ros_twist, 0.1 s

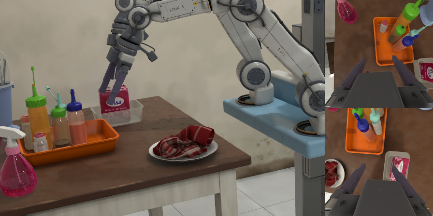R 748 -277 935, 31 17 -94, 0 -98 -18, 80. L 831 -42 936, 46 -15 -88, 0 -99 17, 80. Camera 1149 1455 1316, -29 -92 -28, -94 33 -8

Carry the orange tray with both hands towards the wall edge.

right_twist: {linear: {x: -0.030, y: -0.012, z: 0.026}, angular: {x: 0.00, y: 0.00, z: 0.00}}
right_gripper: {position: 0.080}
left_twist: {linear: {x: -0.030, y: 0.008, z: 0.024}, angular: {x: 0.00, y: 0.00, z: 0.00}}
left_gripper: {position: 0.080}
